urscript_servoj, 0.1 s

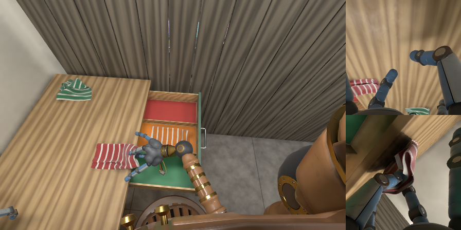R joints 8 -22 -19 112 54 -64 -75, 447 103 900, 31 85 -43, 15 40 90, 0, tips 0 -12 182, 124 0 174, 0 8 183, -116 0 177. L joints 107 110 -140 130 71 -32 -43, 266 588 998, 13 -5 -99, -39 91 -10, 44, tips 0 32 179, 146 0 158, 0 -32 179, -146 0 158. Torso joints 507. Base. Head -15 57. Camera 99 -14 1738, 53 -14 -84, -26 -97 0
servoj([0.1372, -0.3877, -0.3241, 1.9572, 0.9444, -1.1144, -1.3114]) # right
rq_move(255) # right
set_thumb([0.000, -0.012, 0.182]) # right
set_index([0.124, 0.000, 0.174]) # right
set_middle([0.000, 0.008, 0.183]) # right
set_ring([-0.116, 0.000, 0.177]) # right
servoj([1.8661, 1.9146, -2.4440, 2.2700, 1.2352, -0.5536, -0.7581]) # left
rq_move(198) # left
set_thumb([0.000, 0.032, 0.179]) # left
set_index([0.146, 0.000, 0.158]) # left
set_middle([0.000, -0.032, 0.179]) # left
set_ring([-0.146, 0.000, 0.158]) # left
set_torso([0.507])
set_base([0.000, 0.000, 0.0000])
set_head([-0.2613, 0.9948])

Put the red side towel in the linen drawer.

servoj([0.1264, -0.3717, -0.3473, 1.9977, 0.8640, -1.1403, -1.2283]) # right
set_thumb([0.000, 0.006, 0.172]) # right
set_index([0.129, 0.000, 0.171]) # right
set_middle([0.000, -0.016, 0.170]) # right
set_index([0.146, 0.000, 0.157]) # left
set_middle([0.000, -0.031, 0.179]) # left
set_base([0.000, 0.000, -0.0004])
